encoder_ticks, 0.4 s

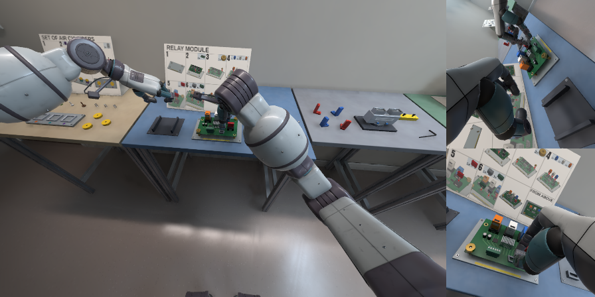R joints 73 17 -41 119 16 -108 61, 700 20 85, 5 16 -99, 99 -17 3, 0, tips 21 43 153, 24 72 155, 9 55 79. L joints 104 65 -70 101 108 -52 -74, 780 285 134, 49 -6 -87, 2 100 -6, 17, tips 25 -32 133, 25 -85 135, 9 -54 92. Torso joints 388. Base. Camera 228 3 493, 64 2 -77, 4 -100 0
2875,2237,1576,3404,2228,817,2740,0,21,43,153,24,72,155,9,55,79,3227,2788,1251,3192,3279,1454,1210,17,25,-32,133,25,-85,135,9,-54,92,388,0,0,2048

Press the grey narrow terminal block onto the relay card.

2864,2235,1568,3400,2217,832,2744,0,22,54,150,26,60,151,9,55,79,3227,2788,1252,3192,3280,1454,1209,17,25,-32,133,25,-85,135,9,-54,93,388,0,0,2048
